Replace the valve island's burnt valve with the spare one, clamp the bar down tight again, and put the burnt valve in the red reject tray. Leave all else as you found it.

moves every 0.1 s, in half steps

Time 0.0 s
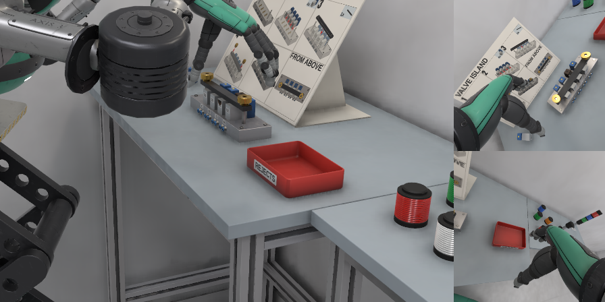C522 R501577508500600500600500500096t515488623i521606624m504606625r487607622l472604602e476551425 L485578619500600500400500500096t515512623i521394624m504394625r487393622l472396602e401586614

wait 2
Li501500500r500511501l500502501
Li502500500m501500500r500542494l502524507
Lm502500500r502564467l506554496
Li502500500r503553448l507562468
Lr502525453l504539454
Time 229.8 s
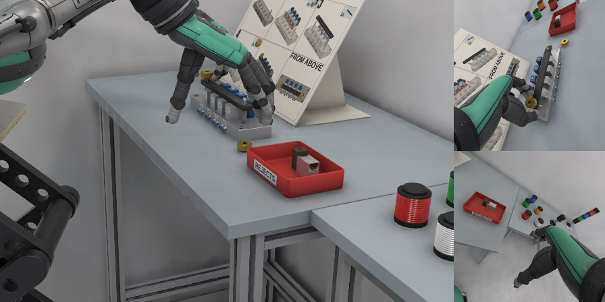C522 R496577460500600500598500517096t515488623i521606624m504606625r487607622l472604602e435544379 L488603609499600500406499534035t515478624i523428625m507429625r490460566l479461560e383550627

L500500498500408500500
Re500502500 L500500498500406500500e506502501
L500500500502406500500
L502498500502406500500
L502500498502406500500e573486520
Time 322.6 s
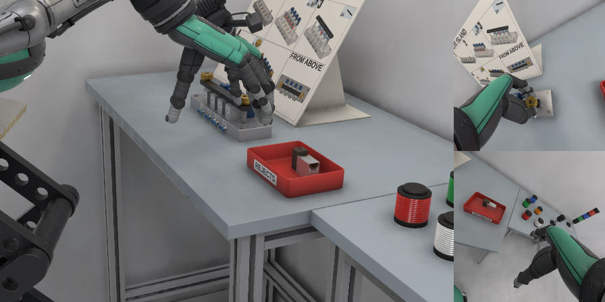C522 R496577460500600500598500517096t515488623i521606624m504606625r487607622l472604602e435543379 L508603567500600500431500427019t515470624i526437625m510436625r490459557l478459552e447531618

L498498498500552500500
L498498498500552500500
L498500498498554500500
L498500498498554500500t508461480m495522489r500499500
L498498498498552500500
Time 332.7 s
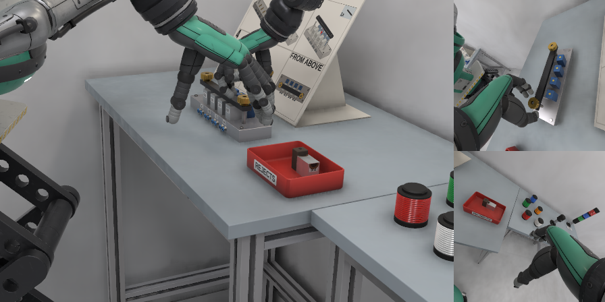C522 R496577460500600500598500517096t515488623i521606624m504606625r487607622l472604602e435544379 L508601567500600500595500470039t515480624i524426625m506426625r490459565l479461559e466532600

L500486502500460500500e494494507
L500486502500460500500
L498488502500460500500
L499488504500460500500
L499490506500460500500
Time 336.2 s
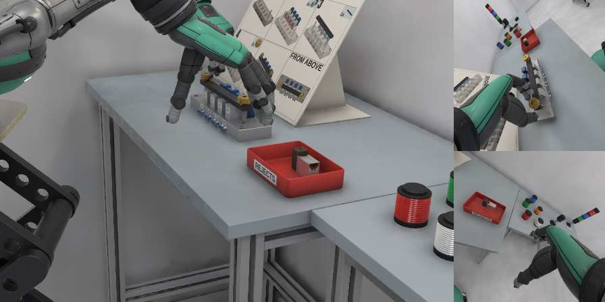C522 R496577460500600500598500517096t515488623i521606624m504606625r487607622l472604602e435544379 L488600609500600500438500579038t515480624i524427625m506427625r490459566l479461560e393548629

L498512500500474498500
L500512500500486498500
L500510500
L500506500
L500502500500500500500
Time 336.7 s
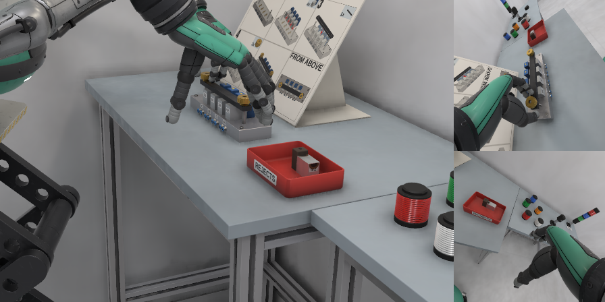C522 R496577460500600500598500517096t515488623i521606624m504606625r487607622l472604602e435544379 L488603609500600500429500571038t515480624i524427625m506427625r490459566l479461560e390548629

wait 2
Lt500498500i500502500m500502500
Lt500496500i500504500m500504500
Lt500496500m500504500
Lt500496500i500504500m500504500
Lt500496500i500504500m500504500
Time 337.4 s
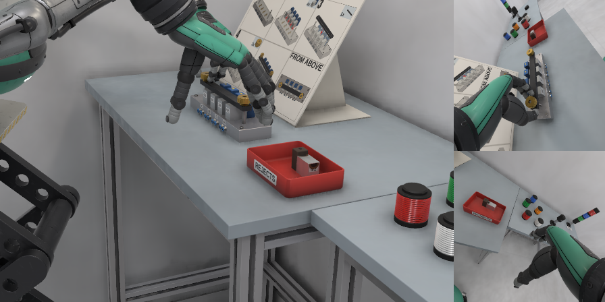C522 R496577460500600500598500517096t515488623i521606624m504606625r487607622l472604602e435544379 L488603609500600500429500571030t515476624i524431625m506431625r490459566l479461560e390548629

Lt500496500i500504500m500504500
Lt500496500i500504500m500504500
Lt500496500i500501500m500499500
Lt500496500i500499500
Lt500492498i499504499m500505498
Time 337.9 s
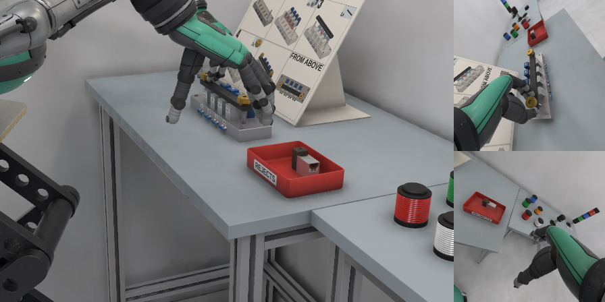C522 R496577460500600500598500517096t515488623i521606624m504606625r487607622l472604602e435544379 L488603609500600500429500571024t515472625i524433625m506432625r490459566l479461560e390548629

Lt502476491i498513496m499514495r500500497l500500498
Lt505462481i497522492m499521491l501500497
L500500500500502500500t506459478i497524491m499522490
L500498500500512500500t506459478m499522490r500500497l501499497
L500498500500522500500t505459478
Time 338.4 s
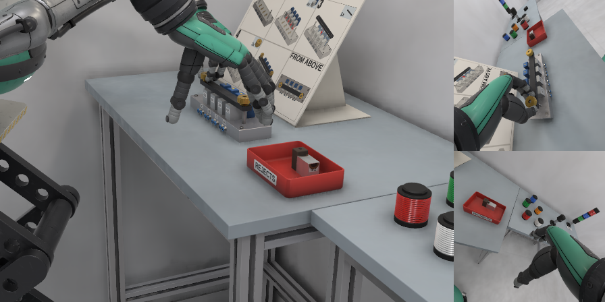C522 R496577460500600500598500517096t515488623i521606624m504606625r487607622l472604602e435544379 L488603609500600500432500573018t516468624i525435625m506435625r490459563l479461557e391548629

L500498500500528500500r500500497l500500498
L502498500500530500500r500500497l500500498
L502498500500530500500
L500498498500528500500r500499497l500499498
L500498498500528500500
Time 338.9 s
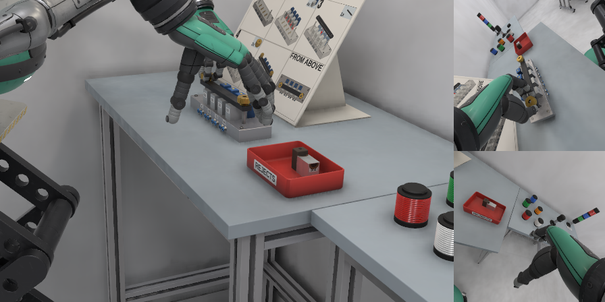C522 R496577460500600500598500517096t515488623i521606624m504606625r487607622l472604602e435544379 L488603609500600500453500588017t518468624i525436625m504436625r491459559l479460553e397546630

L500498500500530500500
L500500500502530500500t502459478r499499498l500499498
L500500498502530500500
L500498498500530500500
L500498498500528502500
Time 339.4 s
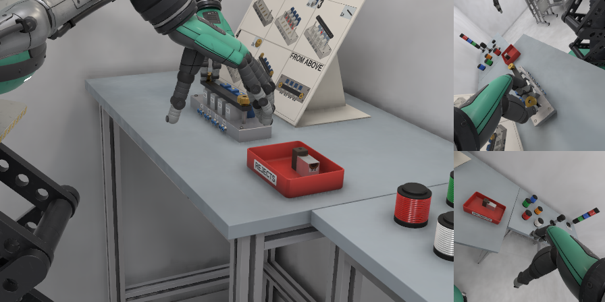C522 R496577460500600500598500517096t515488623i521606624m504606625r487607622l472604602e435544379 L489603609501600500478500598017t518468624i525436625m504436625r490458556l478458551e405544631

L500498498500528500500
L500498498500530500500
L500498498500530500500t501459478r500499500
L500498498500530500500
L500498498500530500500
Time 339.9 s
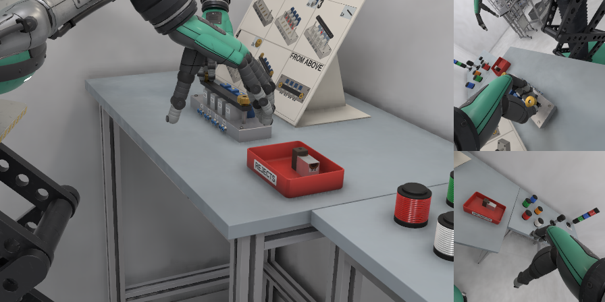C522 R496577460500600500598500517096t515488623i521606624m504606625r487607622l472604602e435544379 L489603609500600500504500600017t517468624i525436625m504436625r490457556l478458551e412542631

L500498498500528500500
L500498498502518500500
Lt500459478i495523491
hold
hold
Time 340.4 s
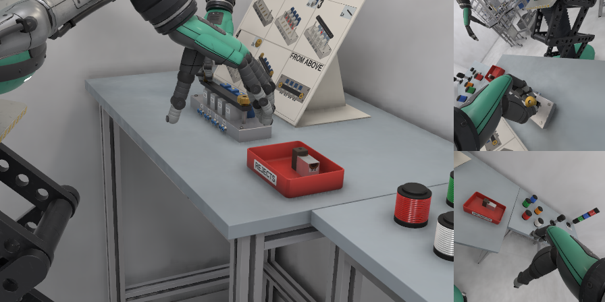C522 R496577460500600500598500517096t515488623i521606624m504606625r487607622l472604602e435544379 L488603609500600500518500598018t516469624i522435625m504436625r490457556l478458551e416541630

hold
hold
L502498498500508500500t501457475i498525489m502522488
L502498498500518500500
L502498498500524500500
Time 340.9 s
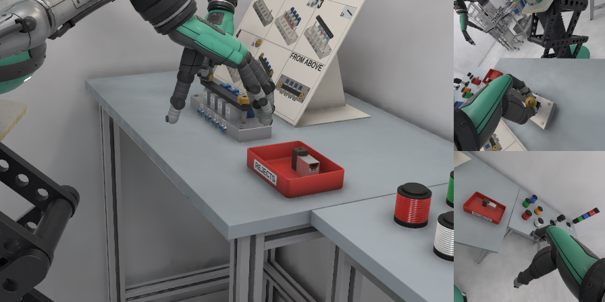C522 R496577460500600500598500517096t515488623i521606624m504606625r487607622l472604602e435544379 L488603609500600500526500597020t514470624i519436625m508435625r490457556l478458551e418540630

L502498500500524500500t503455475m497521490
L502498500500524500500
L502498500500524498500
L504498499500524498500m499522489e523488497
L504498499500524500500
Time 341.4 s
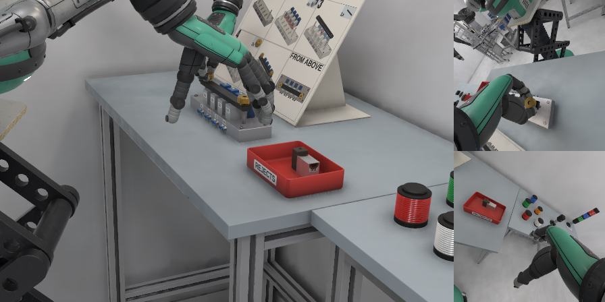C522 R496577460500600500598500517096t515488623i521606624m504606625r487607622l472604602e435544379 L488603609500600500546500589019t514470624i517435625m503436625r490457556l478458551e423539629

L504498499502524500500
L505498497502524500500
L505498497500524500500t502455475i504527489m503522489
L504498499500524500500
L504498499500524498500t499455474m503521489
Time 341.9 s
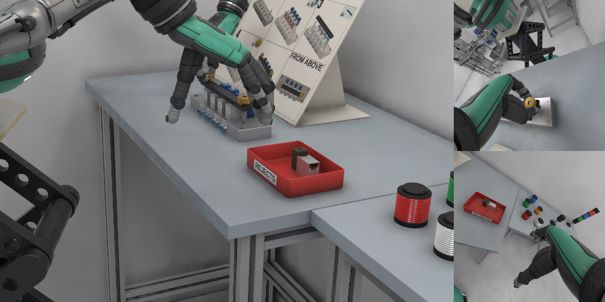C522 R496577460500600500598500517096t515488623i521606624m504606625r487607622l472604602e435544379 L488603609499600500565500576019t516470624i515435625m504437625r490457556l478458551e428538628

L504498499500522498500
L502498498500514500500
hold
Lt498456474i504528488
Lt497456475m505521488
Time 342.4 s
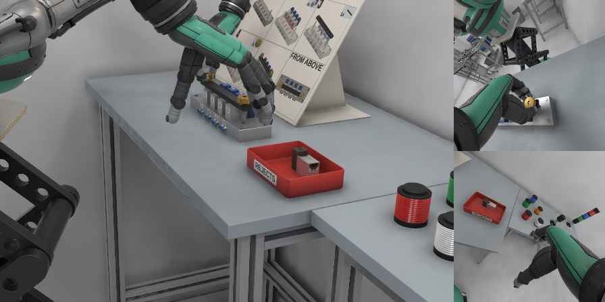C522 R496577460500600500598500517096t515488623i521606624m504606625r487607622l472604602e435544379 L488603610499600500571501571018t514469624i521436625m500438624r490457556l478458551e430537627

hold
Li498520492m505522488
L506498493t500465484i497512495m507522488
Lt500488496i498503499m503508497
L504498493500500498500t503501500i499498500m498502499
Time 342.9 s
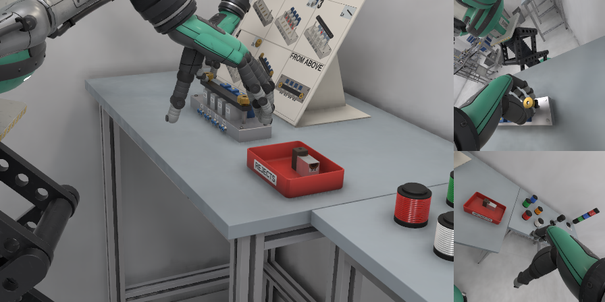C522 R496577460500600500598500518096t515488623i521606624m504606625r487607622l472604602e435544379 L488604610499600500571501571017t511470623i524440624m499436625r490457556l478458551e430537627

Lt502502500i500497500m500501500
Lt501501500i500497500m499499500
Lt500501500i499498500m499498500
Lt500506500i499494500m501493500r500501502l500501502
Lt501508500i499491500m502493500r500503504l500501503
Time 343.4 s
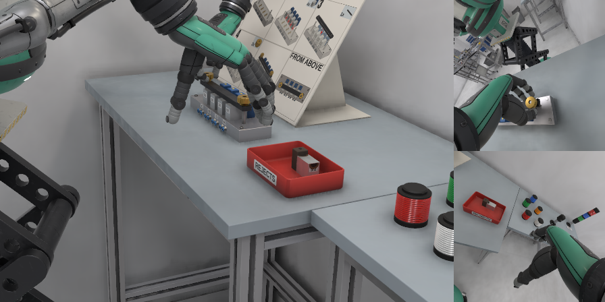C522 R496577460500600500598500517096t515488623i521606624m504606625r487607622l472604602e435544379 L489603609500600500571500571028t513475624i524433624m499432625r490458557l478459552e430537627

Lt502506501i499491501m504495501r500502506l501503504
Lt502502501i499496501m505498501r500501504l501501505
L500500500500494500500i500501501r500500502
L500500500500464500500t501498500m503500500r500500502l500500503
L498500502500432500500t500499500m502500500r500500502
